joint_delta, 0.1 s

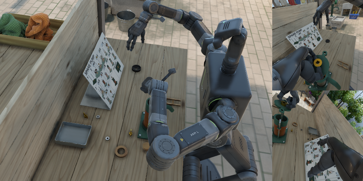R joints 88 71 -63 100 113 -76 -28, 449 -304 1105, 4 7 -100, 53 85 9, 96, tips 15 -12 123, 24 103 125, 7 106 125, -10 40 66, -21 39 60. L joints 104 47 -90 132 90 -45 60, 305 -5 1067, -33 -39 -86, -76 65 0, 14, tips 17 -28 107, 17 -67 108, 7 -45 62, -10 -43 56, -22 -42 51. Torso joints 294. Base. Camera 318 943 2000, 6 -70 -71, -99 -15 6

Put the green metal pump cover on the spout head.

Rt500500500i499502499m500500500r500500499l500500499 L502496503495516494484486t502483492i503516491m500500500r500500500l500500500
